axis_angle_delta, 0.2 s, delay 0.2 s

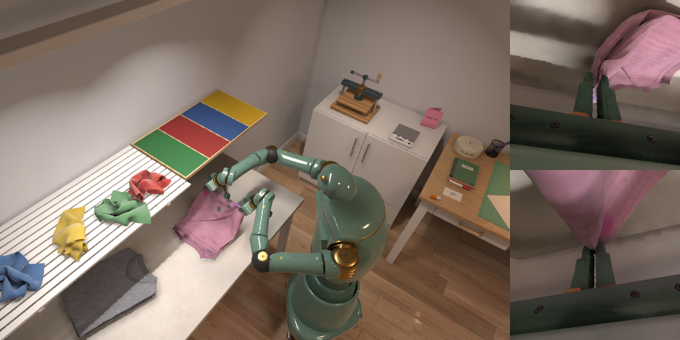R 704 -248 929, 53 -37 -77, 58 82 0, 5. L 518 -117 929, 47 -33 -82, 58 81 0, 7. Base. Camera 520 995 2302, -3 -71 -70, -100 -4 8

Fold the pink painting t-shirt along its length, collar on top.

right position: -0.1 0.0 0.1; rotation: -0.83 -0.38 -0.41 0.1; gripper: 0.3
left position: -0.1 0.1 0.1; rotation: -0.69 -0.50 -0.52 0.1; gripper: 0.6
base: -5.2 3.5 -0.1
